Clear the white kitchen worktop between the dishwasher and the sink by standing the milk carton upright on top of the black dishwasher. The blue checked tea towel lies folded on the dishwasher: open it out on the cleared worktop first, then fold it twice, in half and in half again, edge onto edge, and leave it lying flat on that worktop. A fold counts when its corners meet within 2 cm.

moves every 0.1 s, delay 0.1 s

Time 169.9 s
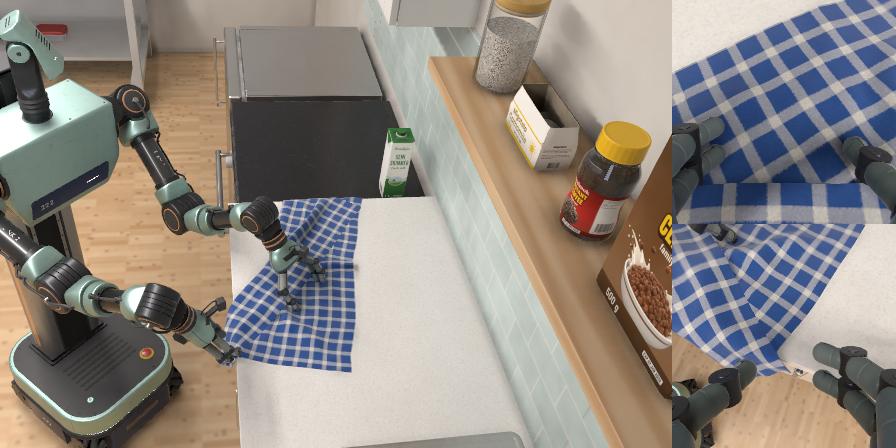C543 R469802471552581528553496415040t500471645i512529646m488529646e378788493 L511818525554580472447506416090t500554645i512447647m488447646e426812583

R524510530499485479500t500504500i500497500m500497500 L499502501
R524512531500485480500t500496501i500502501m500502501
R523513529500486481500
R519514523500489484500
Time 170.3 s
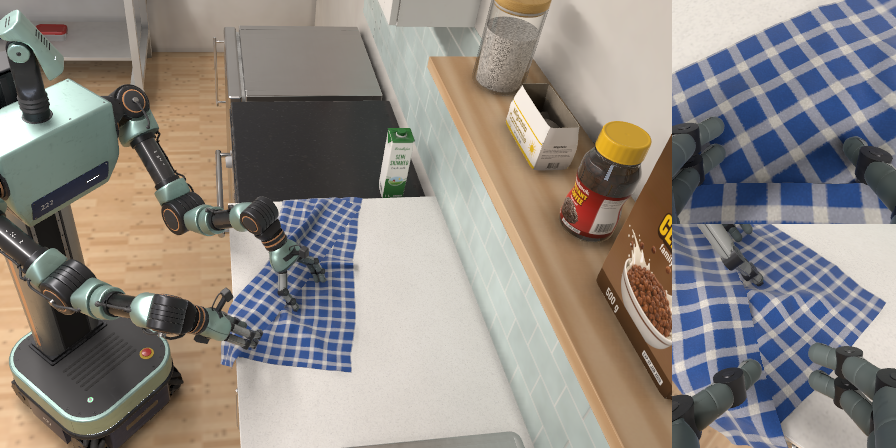C543 R480806483565564540566477428035t500474645i512527646m488527646e377795499 L511818525554580472447507415090t500554645i512447647m488447647e425812583

R512518515500493489500
R506518508500496494500 L499503500
R502516503
R500512501500500499500
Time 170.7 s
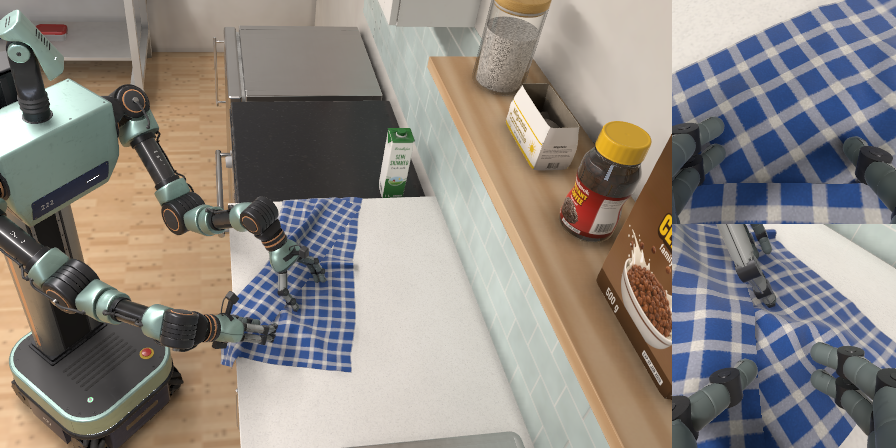C543 R486813491570552548569465437040t500471645i512528647m488528647e377797501 L511818525554579472447507415090t500554645i512447647m488447647e425812583

R499507501 Lt500499500m500501499
R499502500
hold
L499502501
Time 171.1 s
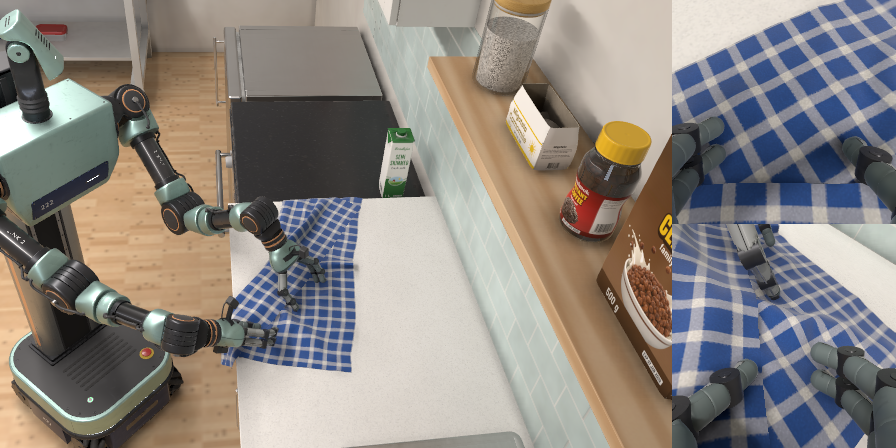C543 R487817491571551549569465437040t500471645i512528647m488528647e376798501 L511818525554579472447506415090t500554645i512447647m488447646e425812583

Lm500500501
hold
R497500500t500499501
R495500501 Lt500499501
R491500501 Lm500499500
R487501501
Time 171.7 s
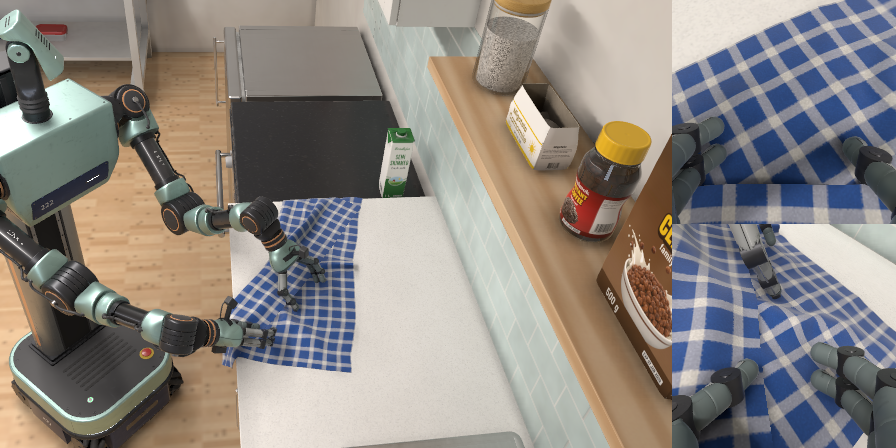C543 R485817491571551548569465437039t500472646i512528647m488528647e376799501 L511818525554579472447507415090t500554645i512447647m488448647e425812583

R485501500
R484500500
R484500500t500497500 Lm500499500
R483500501
